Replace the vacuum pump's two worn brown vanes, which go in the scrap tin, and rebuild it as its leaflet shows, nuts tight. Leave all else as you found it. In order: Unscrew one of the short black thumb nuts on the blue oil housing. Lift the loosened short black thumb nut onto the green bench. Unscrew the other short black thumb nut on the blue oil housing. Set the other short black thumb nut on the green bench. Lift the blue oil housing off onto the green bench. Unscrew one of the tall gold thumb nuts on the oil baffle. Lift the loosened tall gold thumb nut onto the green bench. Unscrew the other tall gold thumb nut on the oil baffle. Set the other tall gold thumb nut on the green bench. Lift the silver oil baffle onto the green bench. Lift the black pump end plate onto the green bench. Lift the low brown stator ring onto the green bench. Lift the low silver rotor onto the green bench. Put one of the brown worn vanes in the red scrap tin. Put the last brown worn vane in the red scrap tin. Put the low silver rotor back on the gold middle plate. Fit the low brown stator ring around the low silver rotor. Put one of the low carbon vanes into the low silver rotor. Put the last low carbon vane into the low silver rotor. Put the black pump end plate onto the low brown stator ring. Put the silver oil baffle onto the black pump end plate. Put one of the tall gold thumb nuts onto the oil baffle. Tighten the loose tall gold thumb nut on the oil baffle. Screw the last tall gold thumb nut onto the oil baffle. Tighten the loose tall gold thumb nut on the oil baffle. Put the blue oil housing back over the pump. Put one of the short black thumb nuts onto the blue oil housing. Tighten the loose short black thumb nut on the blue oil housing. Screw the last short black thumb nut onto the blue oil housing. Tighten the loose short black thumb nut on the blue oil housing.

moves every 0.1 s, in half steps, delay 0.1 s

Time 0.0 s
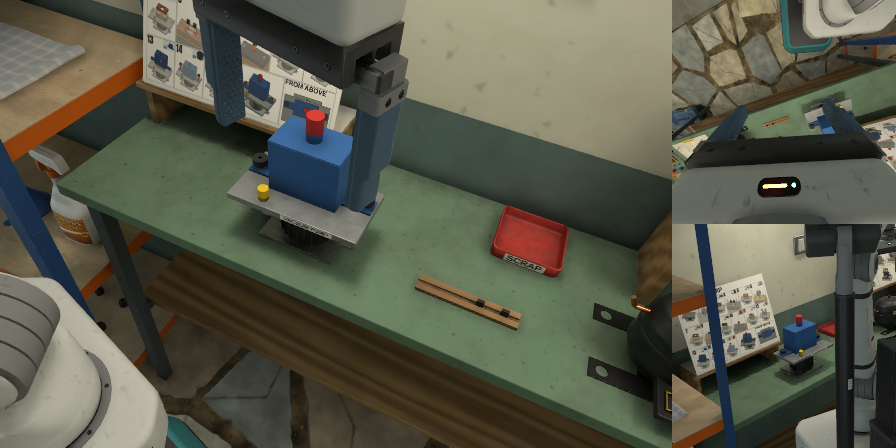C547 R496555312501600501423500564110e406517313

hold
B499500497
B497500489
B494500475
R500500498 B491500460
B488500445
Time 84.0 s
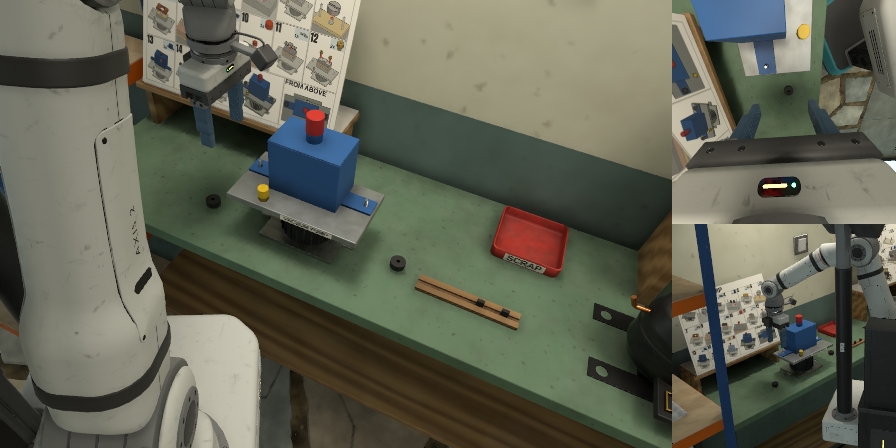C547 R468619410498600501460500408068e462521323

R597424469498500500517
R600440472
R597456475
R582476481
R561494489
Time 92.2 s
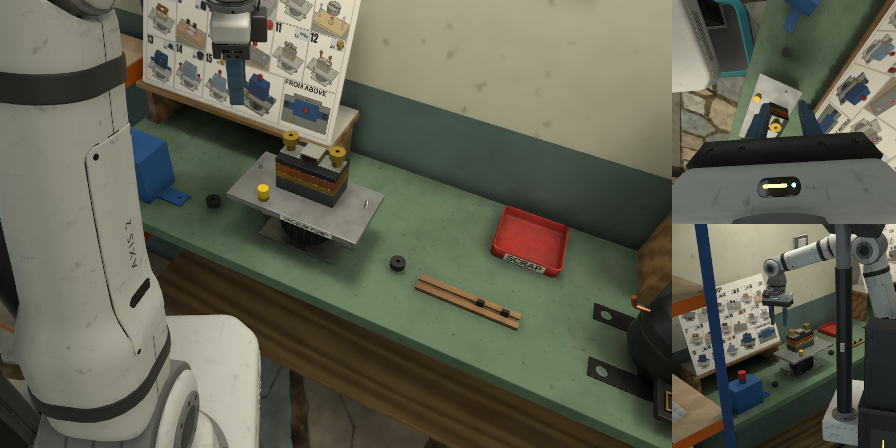C547 R471604407501600501499499600040e462519319

R576524481500596498500
R565530481500584500500
R552538487500570500500
R533546492500544500500
R518550497500522498500
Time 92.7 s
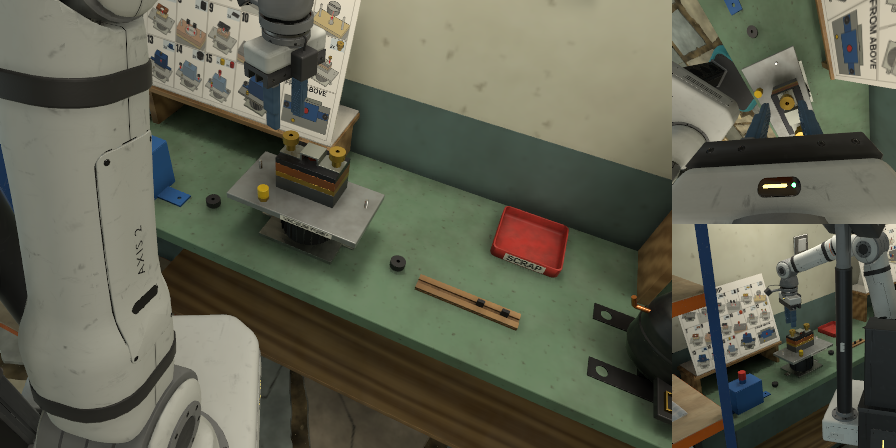C547 R487612405501600500568500573040e467520320

R506540500500508498500
R500526502
R496512501
R496504501500500500473
hold
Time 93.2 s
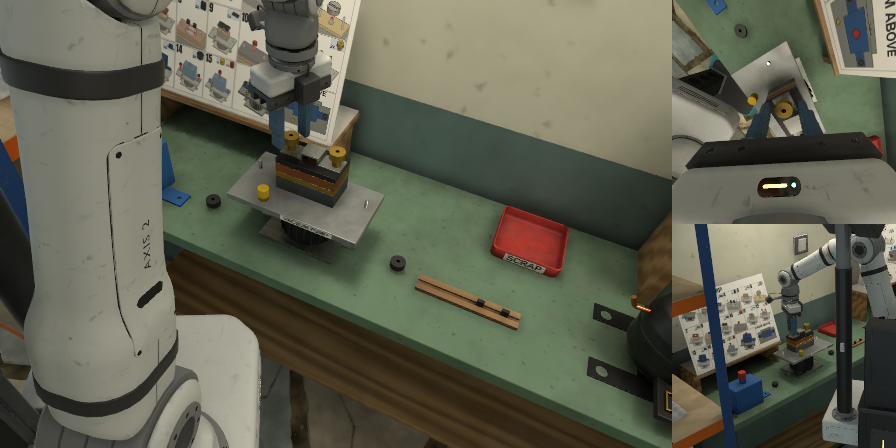C547 R488620405502600499572499569040e468521323

R500500500
hold
hold
hold
hold
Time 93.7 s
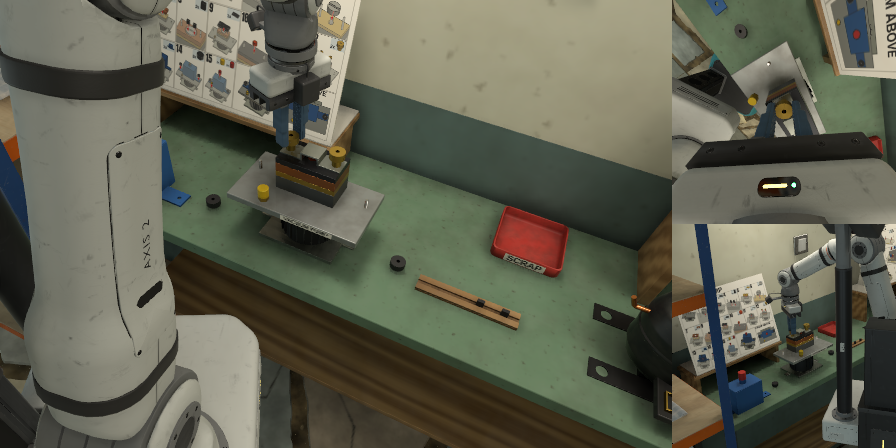C547 R488620405502600499573499569022e468521323

hold
R500500498500454500500
R500498498500406500500
R500500498500386500500
R500500498500386500500
R500500498500386500500
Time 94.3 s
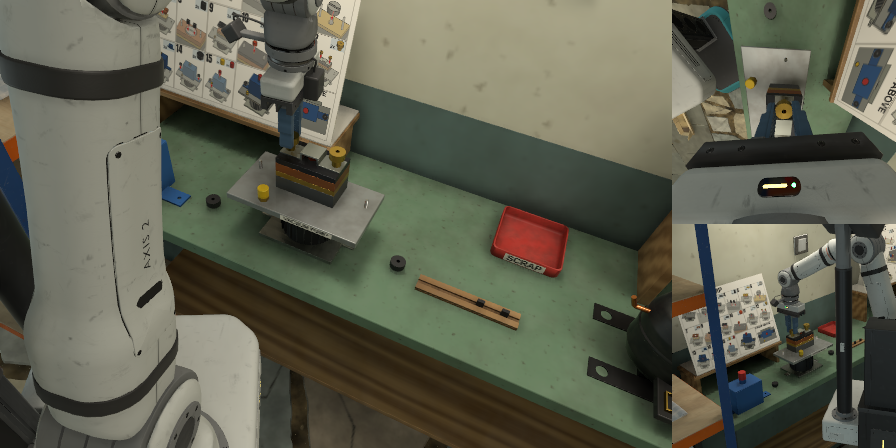C547 R489620403502600500517499599022e468521323

R500500500500386500500
R500498500500386500500
R500498502500386500500
R500498502500386500500
R500498502500386500500
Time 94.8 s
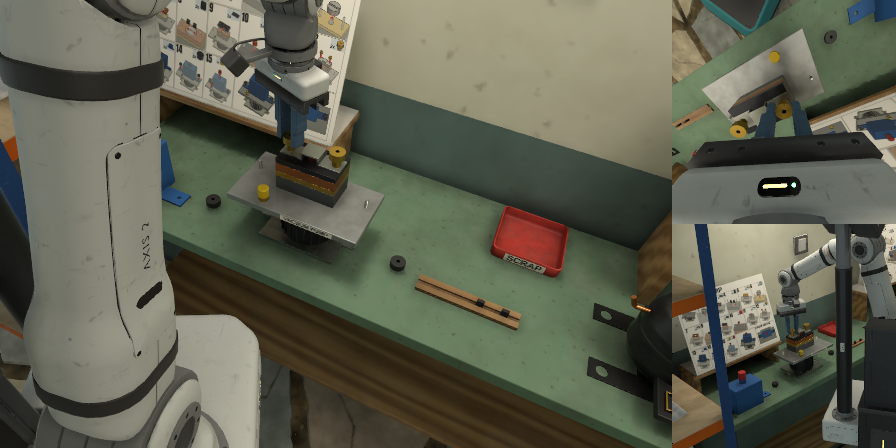C547 R491620402501600502423499564022e468521323

R500498502500386500500
R500500502500384500500
R500500502500384500500
R499500502500386500500
R499500502500386500500
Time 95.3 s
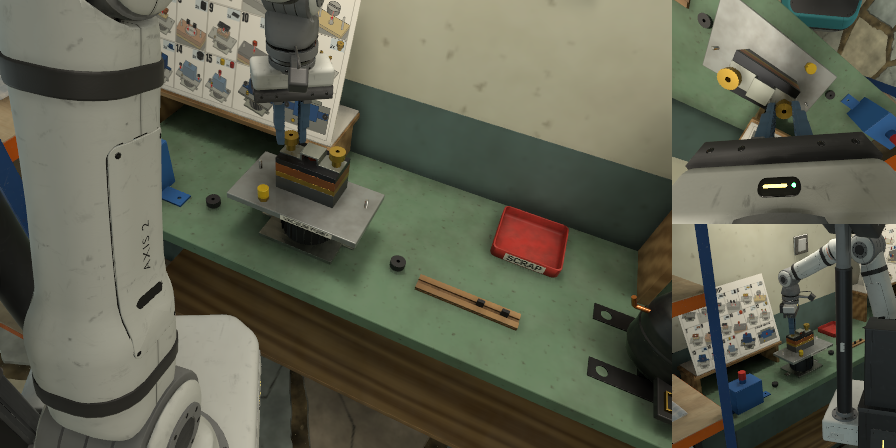C547 R493620403499600501406499465022e468521323

R499500502500386500500
R499502502500386500500
R499500502500386500500
R497500503500386500500
R497500503500386500500
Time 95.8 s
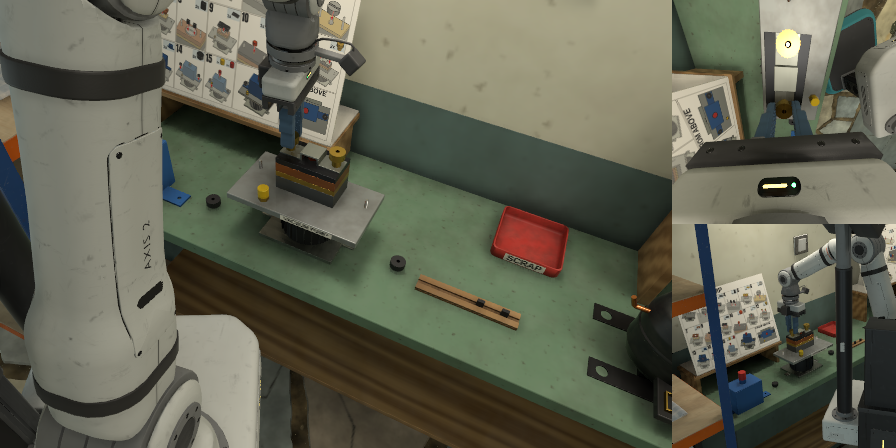C547 R494620406498600500483499401022e468521323

R496500501500384500500
R496500501500384500500
R496500501500386500500
R496500501500394500500
R496500501500432500500
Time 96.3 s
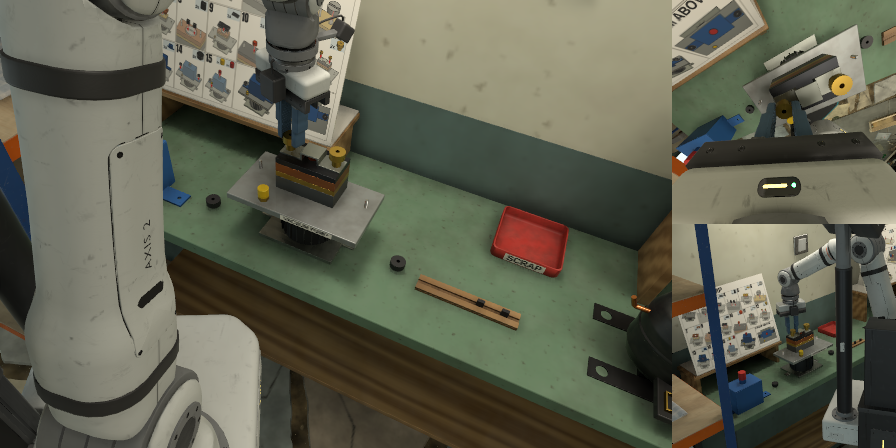C547 R491620407499600498577499436022e468521323

R496500501500474500500
hold
hold
R498500500500500500500
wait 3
R500500500500500500500
hold
hold
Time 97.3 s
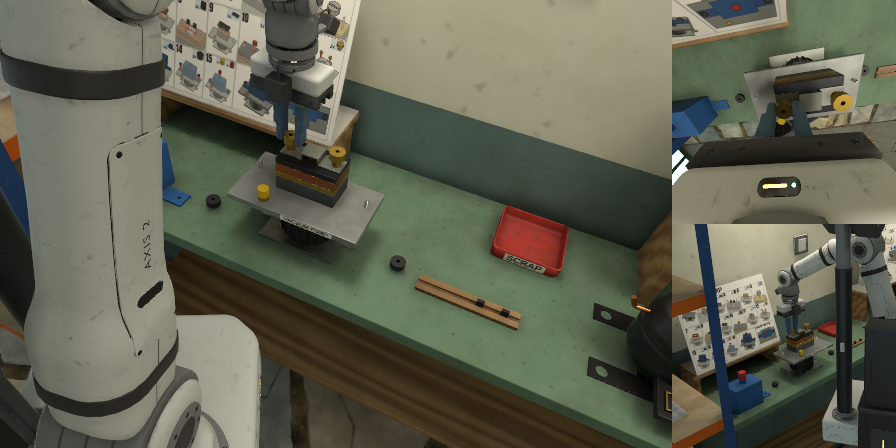C547 R491620407500600498589499454022e468521323

hold
R500500500500500500515
R500500500500500500509
hold
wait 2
R500500500500532500500
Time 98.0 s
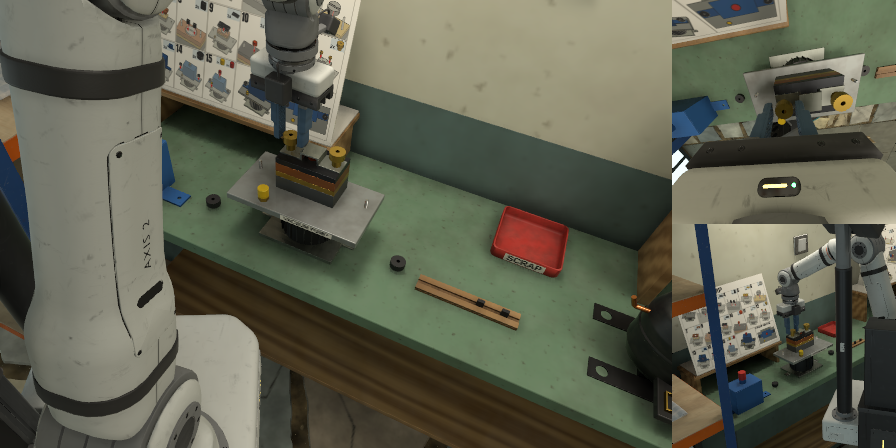C547 R491620407500600498589499454031e468521323

R500500500500576500500
R500500500500606500500
R500500500500614500500
R500500500500616500500
R500500498500616500500
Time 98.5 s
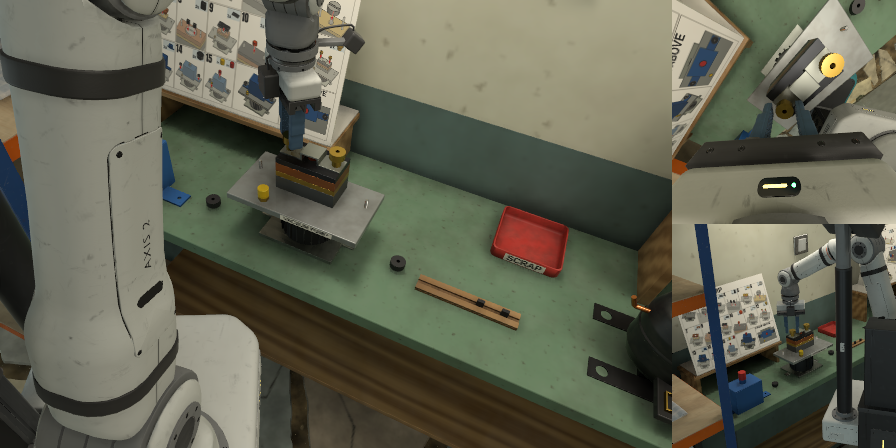C547 R493620407499600499530500405031e468521323

R500500498500616500500
R500500500500614500500
R500498500500614500500
R500498500500616500500
R500498500500616500500
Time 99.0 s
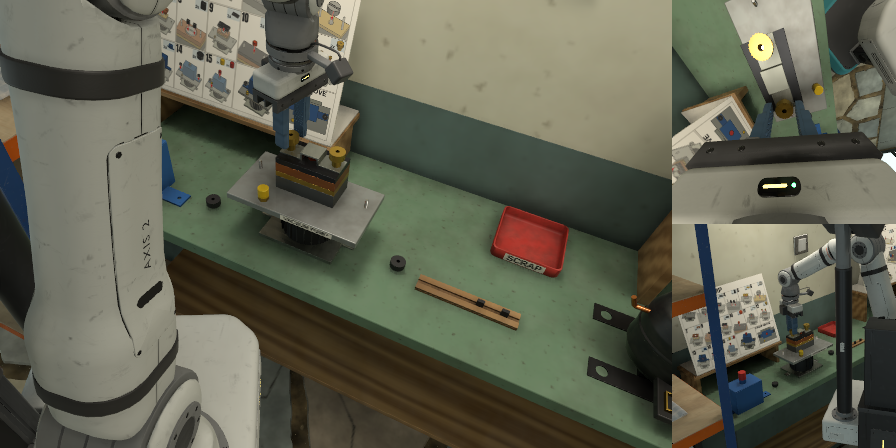C547 R494620404499600501432500427031e468521323

R500500500500616500500
R500500500500614500500
R498500499500614500500
R498500500500616500500
R500500500500616500500
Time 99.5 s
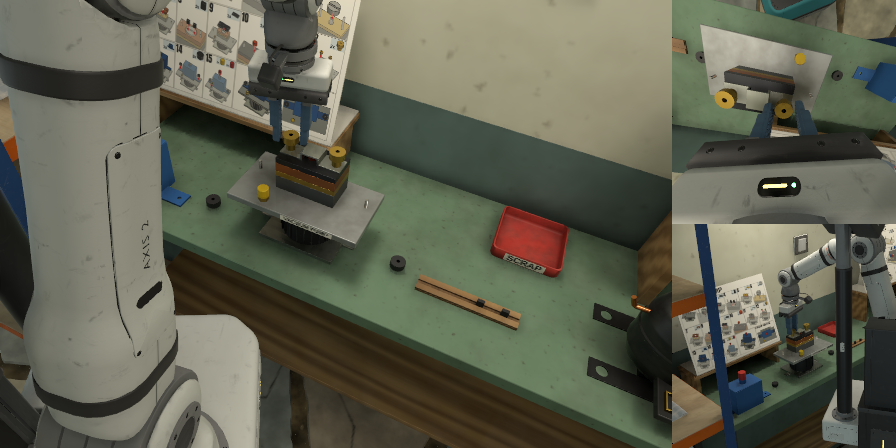C547 R492620402500600502403500523031e468521323

R502500500500616502500
R502502500500616502500
R500502500500614500500
R500500500500614500500
R500498500500616500500
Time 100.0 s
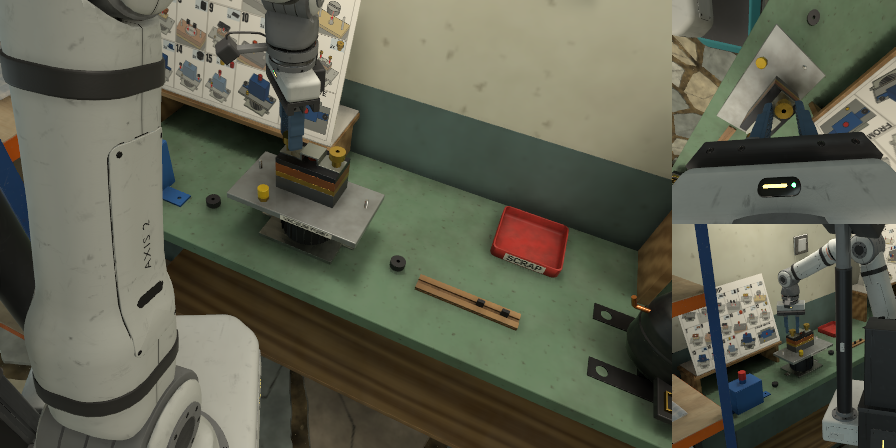C547 R490620403501600501473500596031e468521323

R500500500500616500500
R500500500500614500500
R500500500500614500500
R500498500500616500500
R500498500500616500487
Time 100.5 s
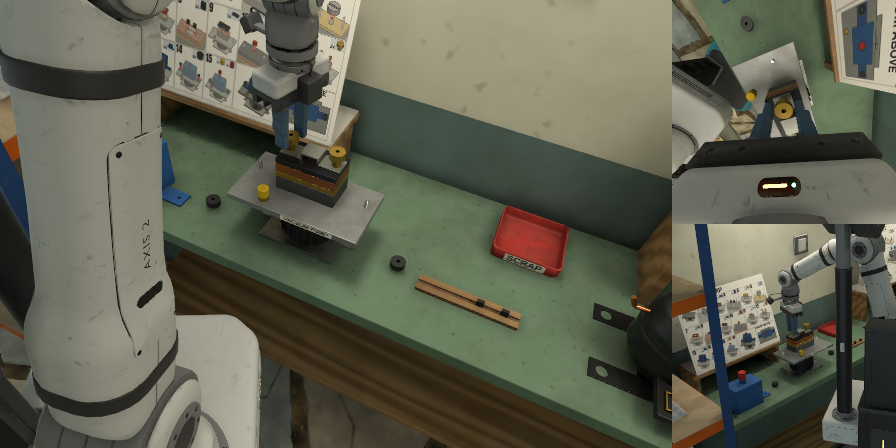C547 R489620405501600499570500571031e468521323

R500498500500586500500
R500500500500540500500
hold
hold
R500500502500500500495
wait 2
R500500500502452500500
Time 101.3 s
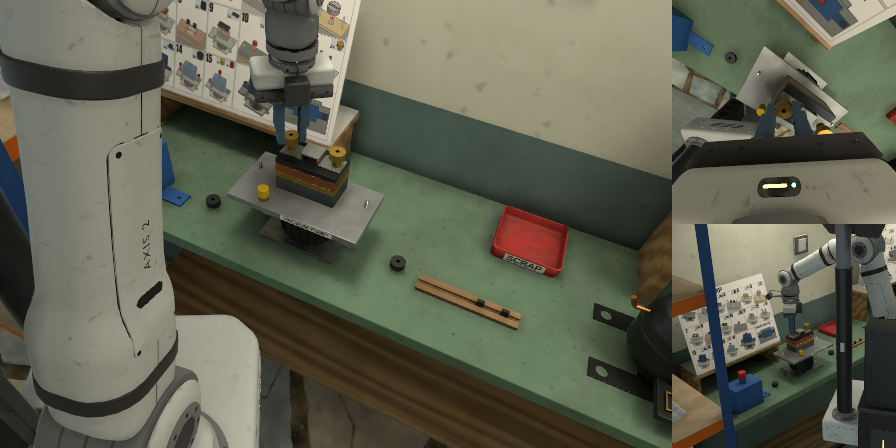C547 R489620406501600498596500529022e468521323

R500500500502406500500
R500500500500386500500
R500500500500384500500
R500500500500384500500
R500500500500386500500
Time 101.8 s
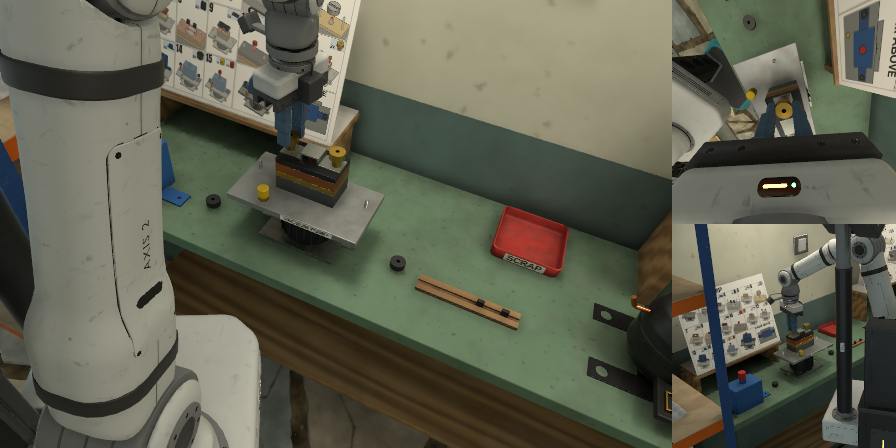C547 R488620404501600500550500587022e468521323

R500500500500386500500
R500500498500384500500
R500500498500384500500
R500500500500384500500
R500500500500384500500
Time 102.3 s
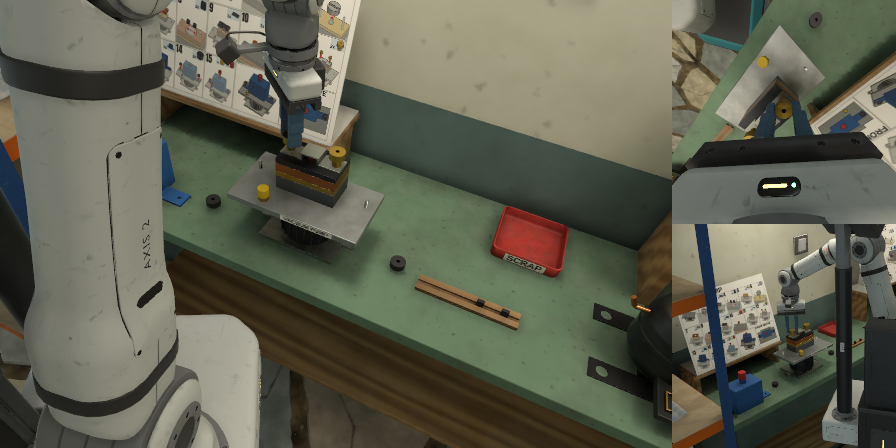C547 R490620402501600501449500586022e468521323

R500500500500384500500
R500500500500386500500
R500500500500386500500
R500500500500384500500
R500500500500384500500
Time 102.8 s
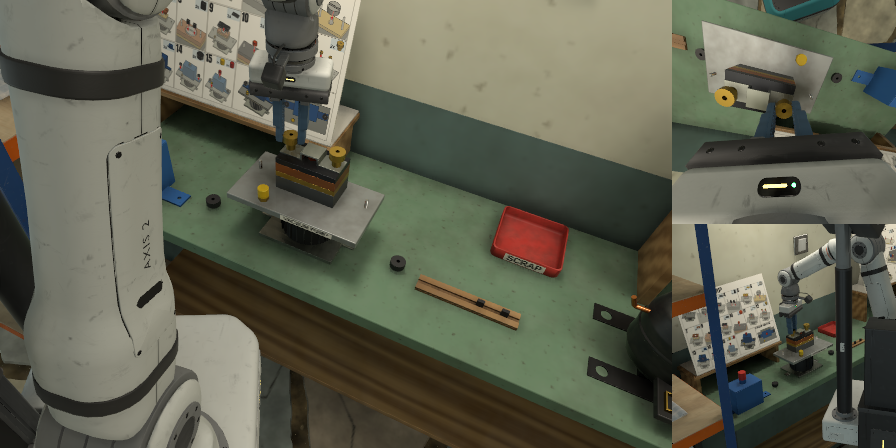C547 R493619402499600501400500499022e468521323

R500500500500384500500
R498500500500384500500
R500500500500384500500
R500500500500386500500
R500500500500386500500
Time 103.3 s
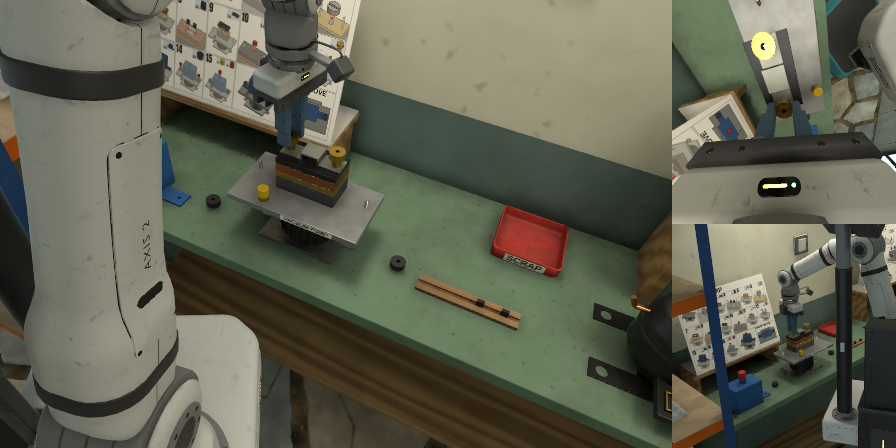C547 R494619405499600500453500412022e468521323

R500500500500384500500
R500500500500384500500
R500500500500384500500
R500500500500384500500
R500500500500392500500
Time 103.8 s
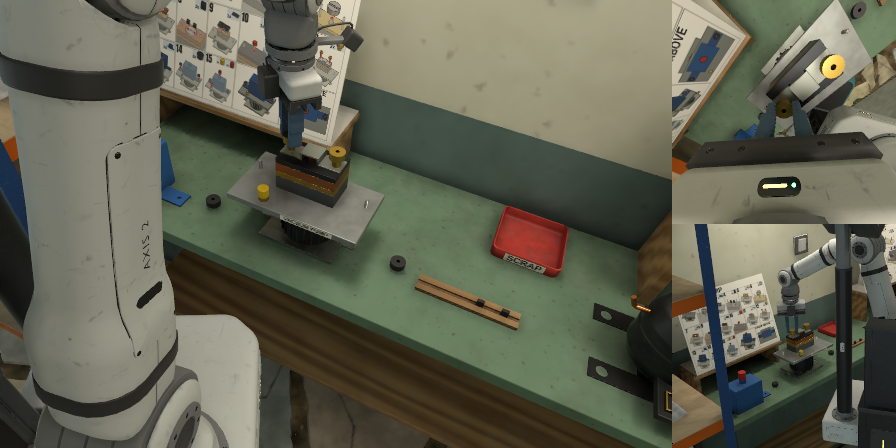C547 R492619407499600499553499415022e468521323

R500500500500432500500
R500500500500474500500
hold
hold
R500500500500500500514
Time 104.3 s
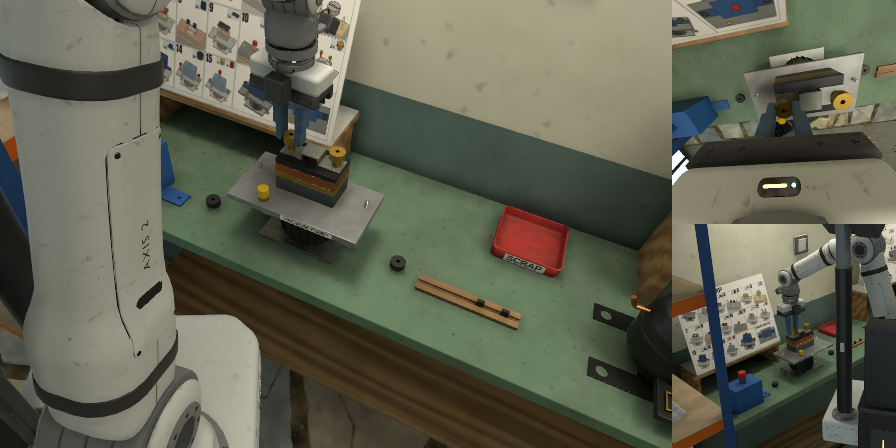C547 R491619407500600499588499453022e468521323

R500500500500500500509
hold
hold
R500500500500508500500
R500500500500548500500
R500500500500590500500
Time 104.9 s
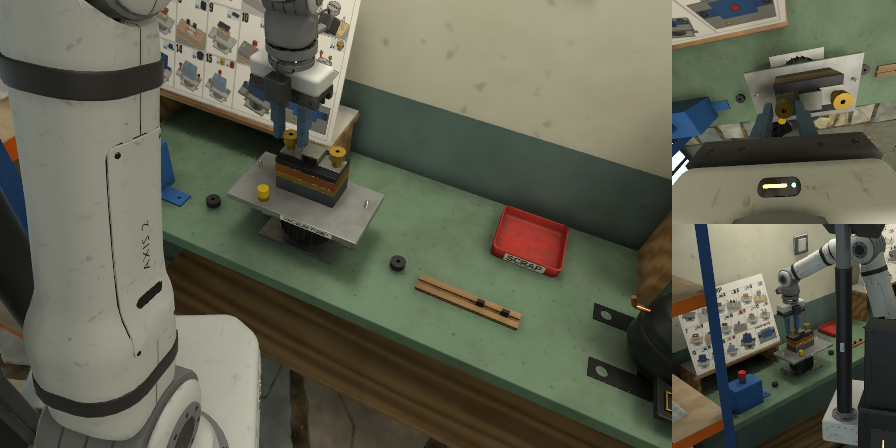C547 R491619407500600499587499451031e468521323

R498500500500610500500
R498500500500614500500
R500500500500616500500
R500500500500616500500
R500500500500616500500
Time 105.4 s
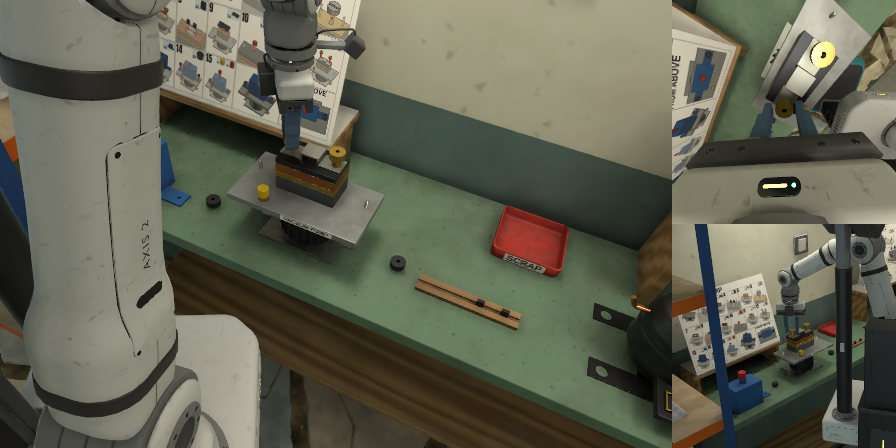C547 R493620407499600499512500401031e468521323

R500500500500616500500
R500500500500616500500
R500500500500614500500
R500498500500614500500
R502498500500616500500
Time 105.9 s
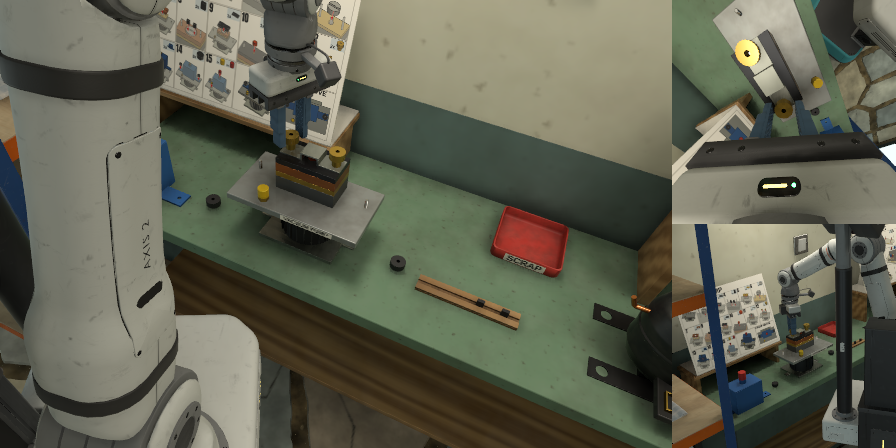C547 R493620404499600501419500441031e468521323

R500500500500616500500
R500500500500616500500
R498500500500614500500
R500498500500614500500
R500498500502616500500
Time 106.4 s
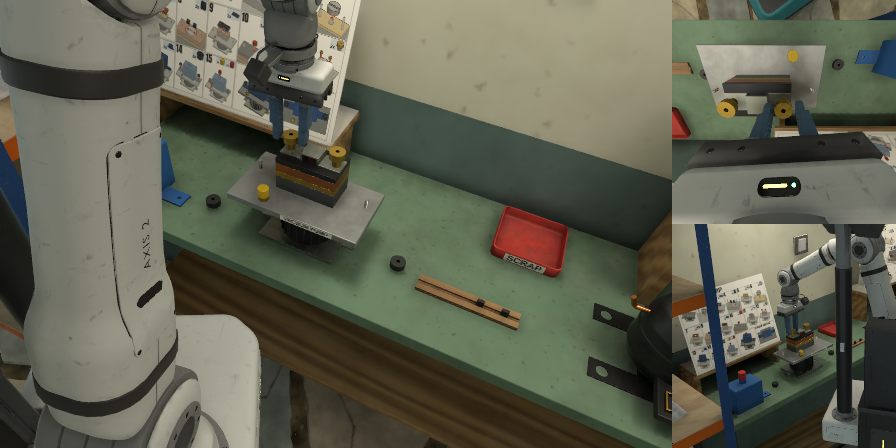C547 R492619402501600501409500542031e468521323

R502500500502616500500
R500500500500614502500
R500500500500614502500
R500500500500616500500
R500500500500616500500
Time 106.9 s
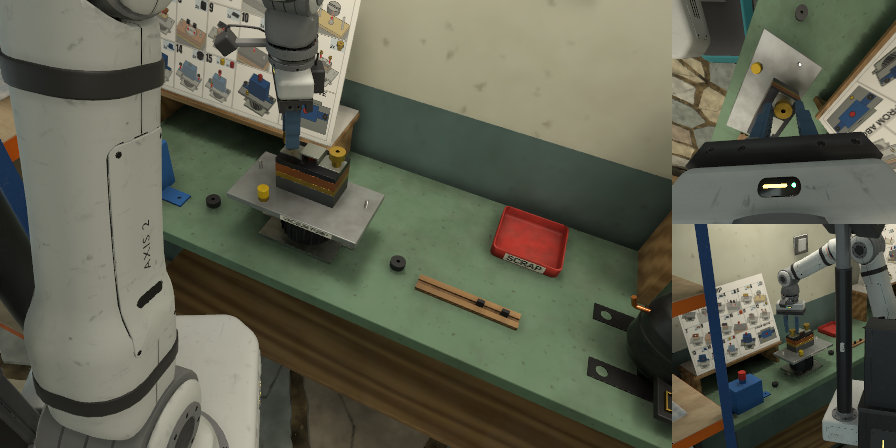C547 R489619403501600501491499600031e468521323

R500500500500616500500
R500500500500616500500
R498498500500614500500
R498498500500606500486
R500500500500568500500
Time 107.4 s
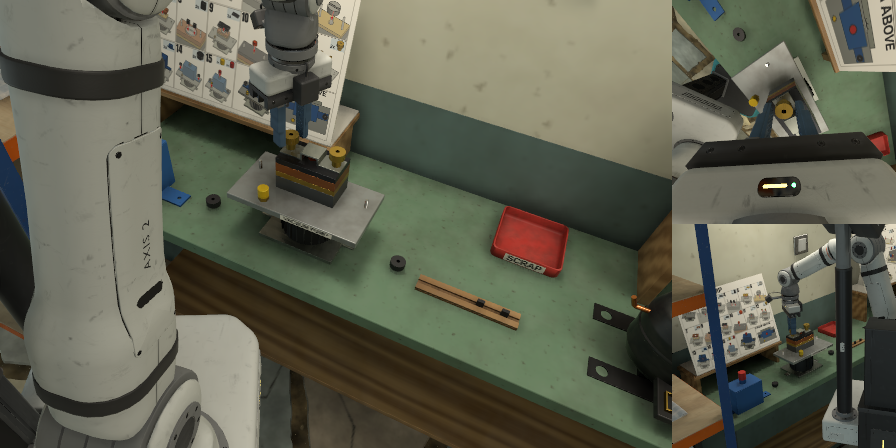C547 R488619406501600499583500556031e468521323

R500500500500526500500
hold
hold
R500500498500500500500
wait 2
R500500500500452500500
R500500500500406500500
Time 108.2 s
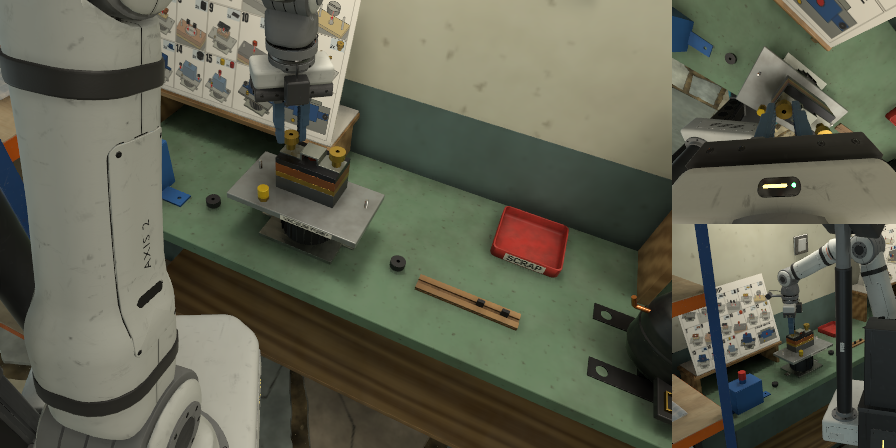C547 R489619406501600499596500529022e468521323

R500500498500386500500
R501500498500386500500
R501500498500384500500
R501500498500384500500
R502500500500386500500
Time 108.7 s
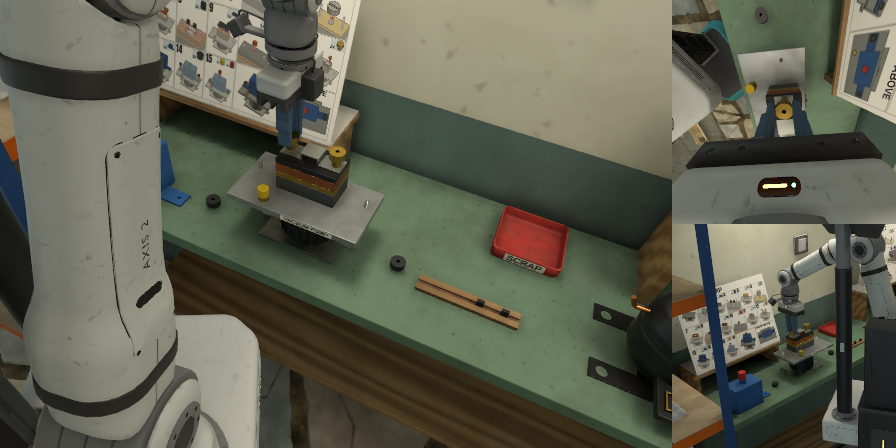C547 R488619404501600500531500595022e468521323

R502500500500386500500
R502500500500384500500
R502502501500384500500
R502500501500384500500
R502500501500384500500
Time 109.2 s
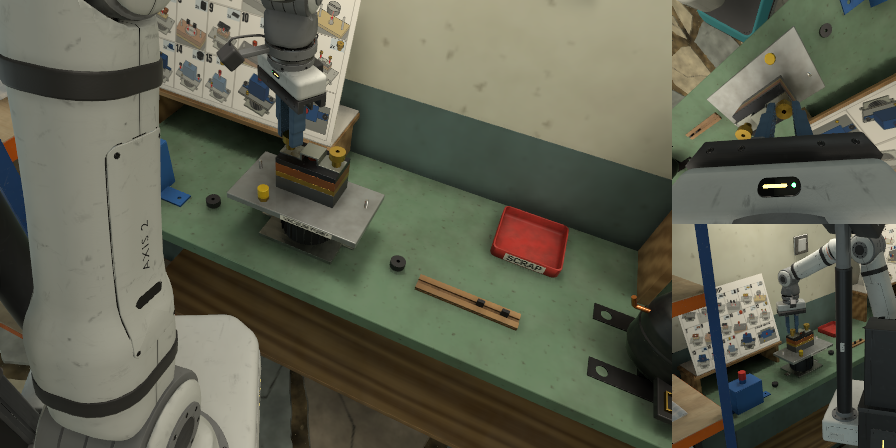C547 R490619402501600501432500574022e468521323

R500500502500384500500
R500500502500386500500
R500500502500386500500
R501500504500384500500
R501502504500384500500
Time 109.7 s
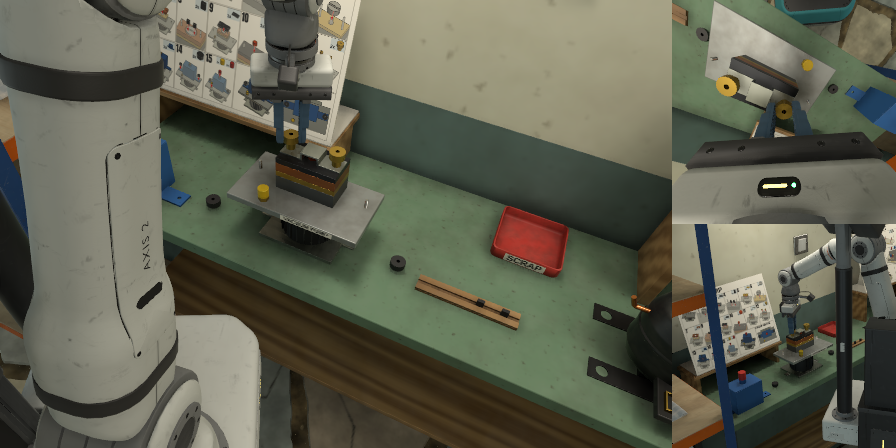C547 R493619403499600501403500478022e468521323

R499502504500384500500
R499502504500384500500
R499502502500384500500
R499502502500386500500
R499502502500386500500
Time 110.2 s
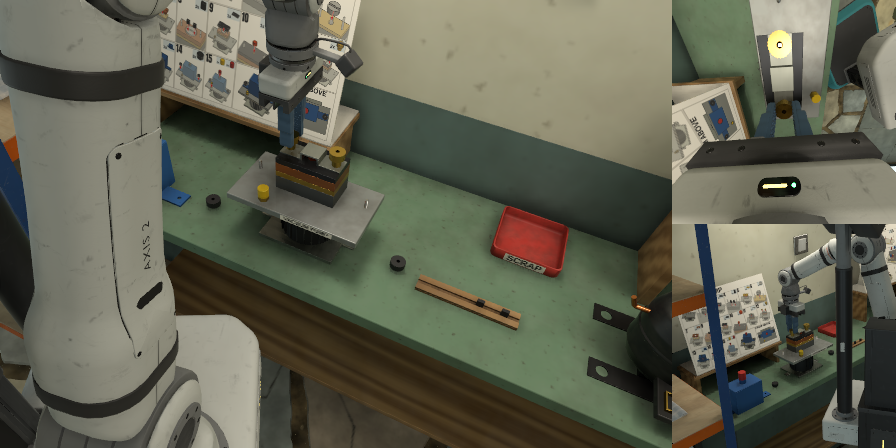C547 R494619405499600500472500404022e468521323

R498502500500384500500
R498502500500384500500
R498502500500384500500
R500502500500392500500
R500502498500432500500
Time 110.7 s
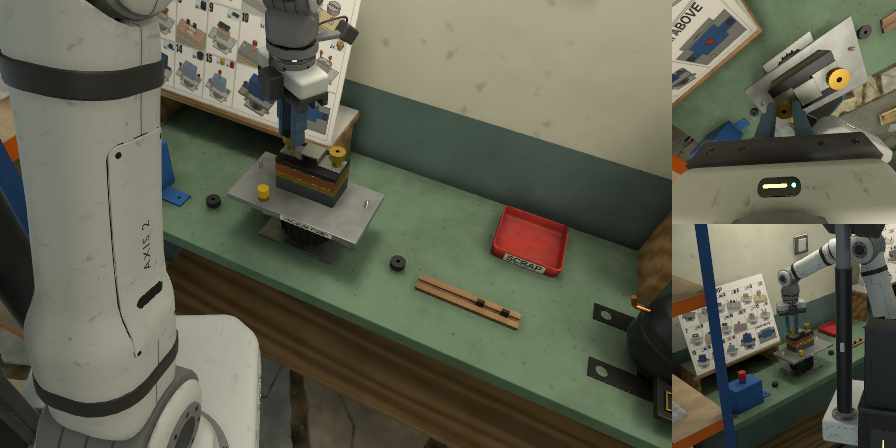C547 R492619407499600499570500429022e468521323

R500502498500474500500
hold
hold
R500500500500500500500
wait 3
R500500500500500500515
R500500500500500500509
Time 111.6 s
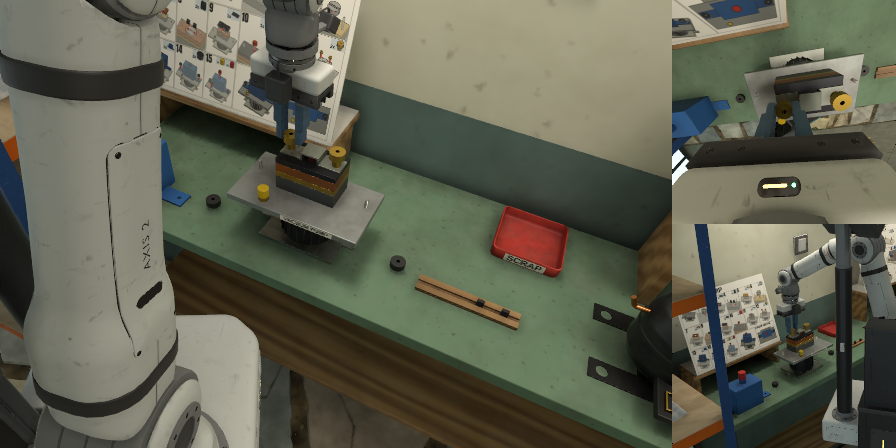C547 R491619407500600499589500454022e468521323

hold
hold
R500500500500504500500
R500500500500540500500
R500500498500584500500
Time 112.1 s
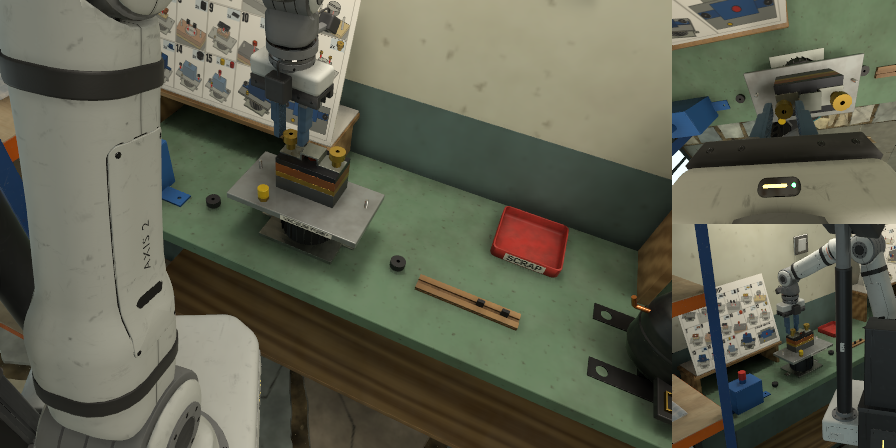C547 R491619407500600499588500453031e468521323

R498500499500608500500
R498500499500614500500
R500502500500616500500
R500502500500616500500
R500500500500616500500
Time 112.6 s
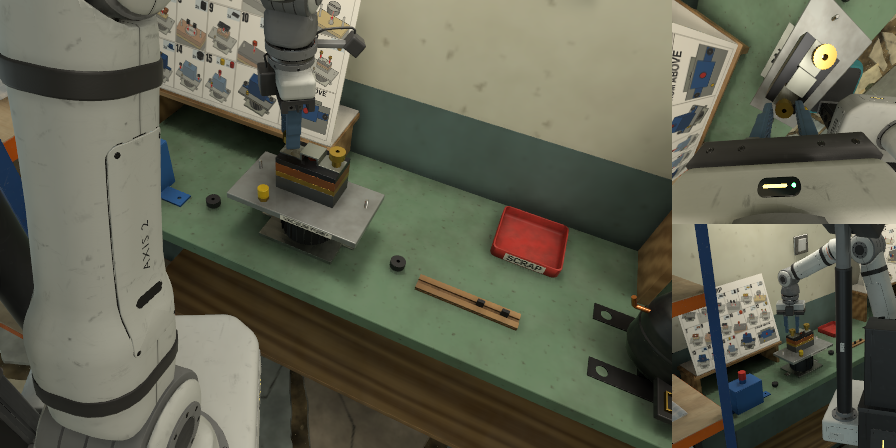C547 R493619407499600500516500401031e468521323

R500498500500616500500
R502498500500614500500
R502498500500614500500
R502498500500616500500
R500500500500616500500
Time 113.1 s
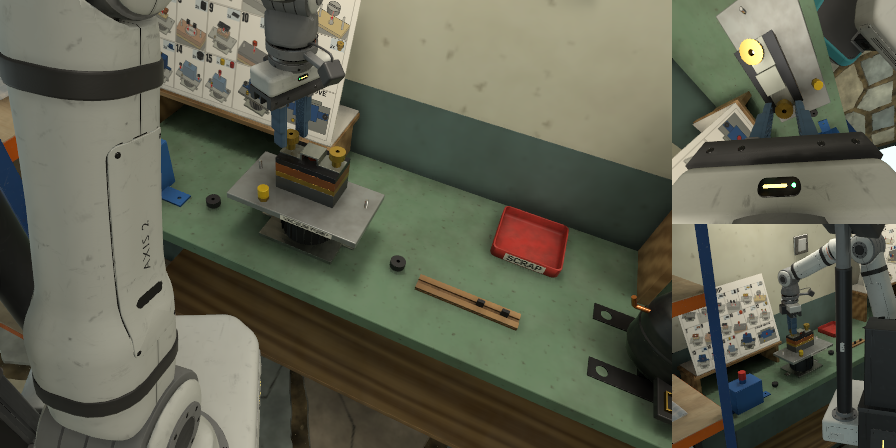C547 R494619404499600501422500438031e468521323

R500500502500616500500
R500500502500614502500
R500500500500614502500
R498498499500616500500
R498498499500616500500
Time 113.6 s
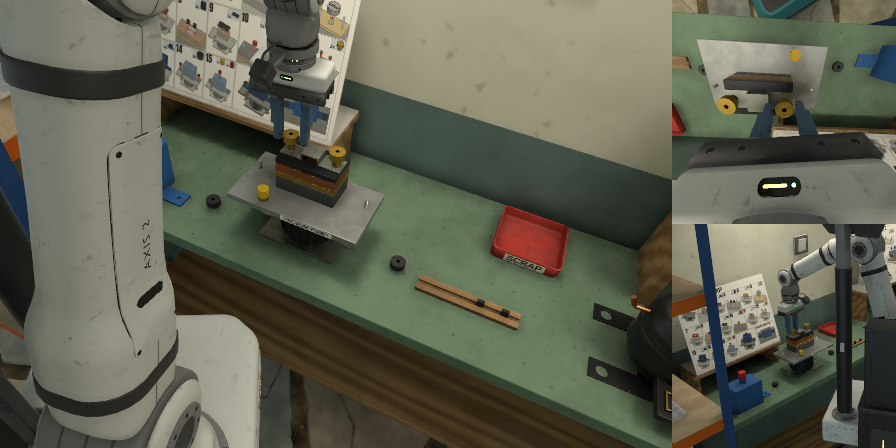C547 R492619402500600502407499537031e468521323

R500500500500616500500
R502500500500616500500
R500500498500614500500
R500498498500614500500
R500500498500616500500
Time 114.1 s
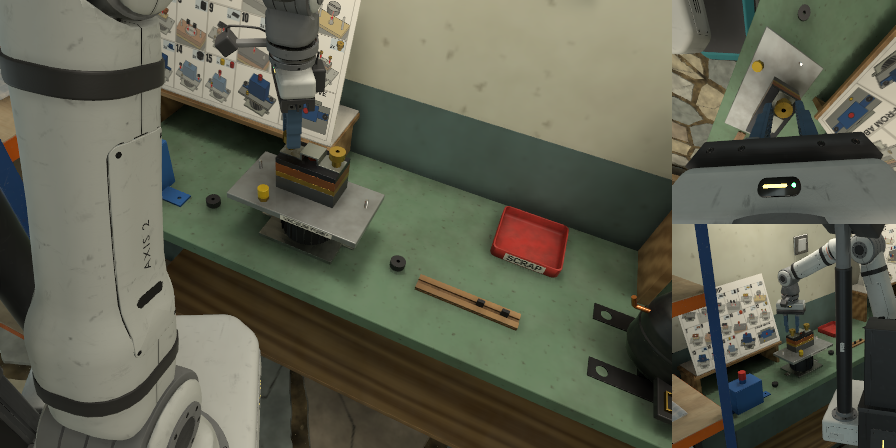C547 R489619403501600501487500599031e468521323

R500500500500616500500
R500500500500614500500
R500500500500614500500
R500502500500612500486
R500500500500578500500
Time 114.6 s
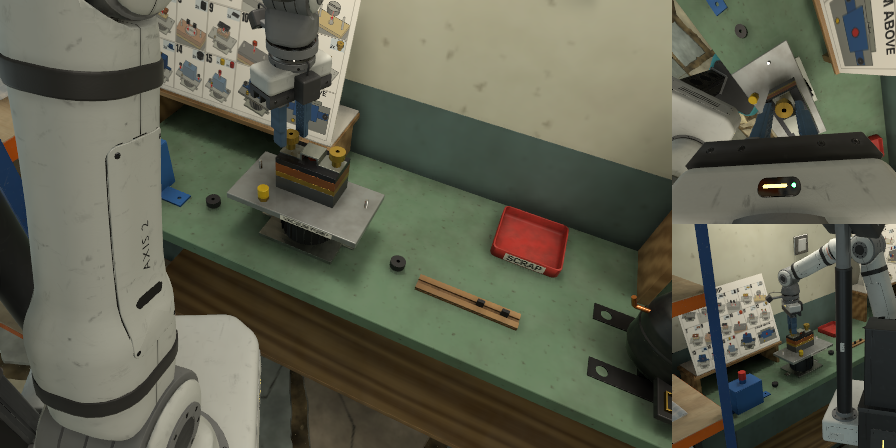C547 R489619405501600499580500560031e468521323

R500500500500534500500
hold
hold
hold
R500500500500452500500
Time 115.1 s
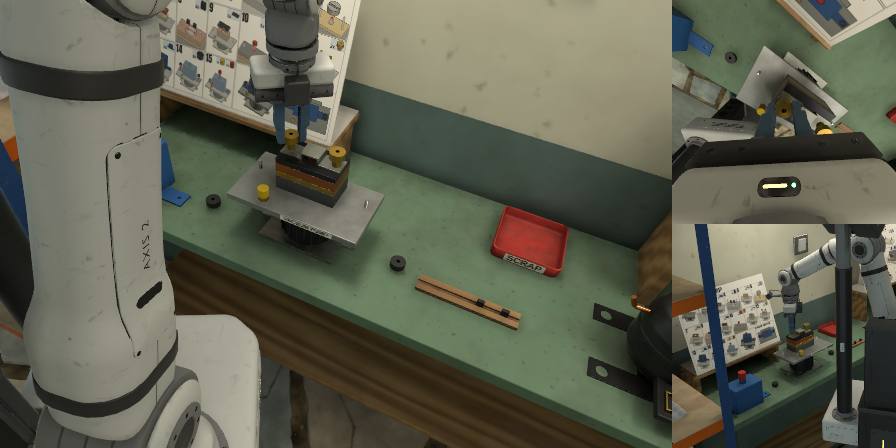C547 R489619406501600498596500529022e468521323

R500500500502406500500
R500500500502386500500
R500500500500384500500
R498498500500384500500
R498498500500384500500
